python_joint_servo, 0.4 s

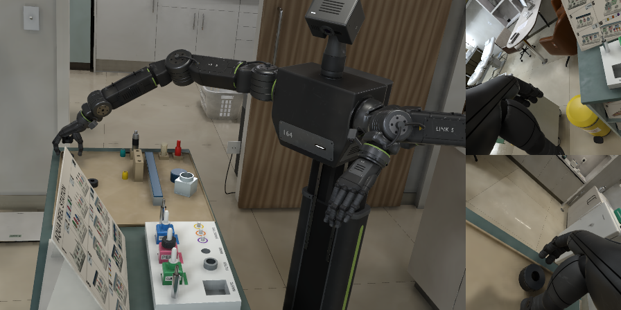R joints 86 79 -120 57 88 -27 33, 451 -707 32, 0 0 -100, 73 -69 0, 58, tips 12 4 104, 20 74 105, 6 75 105, -8 34 55, -18 33 50. L joints -4 105 16 123 85 -63 42, 453 342 290, 0 0 -100, -100 0 0, 81, tips 13 10 103, 18 -89 104, 3 -90 105, -11 -90 102, -24 -88 86. Torso joints 784. Base. Camera 1403 860 836, -69 -61 -39, -69 71 11
right.servo_j([1.494, 1.378, -2.101, 0.994, 1.535, -0.471, 0.578])
right.gripper.move(0.058)
right.move_thumb(0.012, 0.004, 0.104)
right.move_index(0.020, 0.074, 0.105)
right.move_middle(0.006, 0.075, 0.105)
right.move_ring(-0.008, 0.034, 0.055)
right.move_little(-0.018, 0.033, 0.050)
left.servo_j([-0.063, 1.825, 0.283, 2.151, 1.491, -1.097, 0.725])
left.gripper.move(0.081)
left.move_thumb(0.013, 0.010, 0.103)
left.move_index(0.018, -0.089, 0.104)
left.move_middle(0.003, -0.090, 0.105)
left.move_ring(-0.011, -0.090, 0.102)
left.move_little(-0.024, -0.088, 0.086)
torso.move(0.784)
base.move(0.000, 0.000, 0.000)

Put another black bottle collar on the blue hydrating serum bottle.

right.servo_j([1.447, 1.350, -2.103, 0.957, 1.577, -0.432, 0.567])
right.gripper.move(0.031)
right.move_thumb(0.012, 0.019, 0.104)
right.move_index(0.020, 0.058, 0.105)
right.move_middle(0.006, 0.066, 0.105)
right.move_ring(-0.008, 0.034, 0.054)
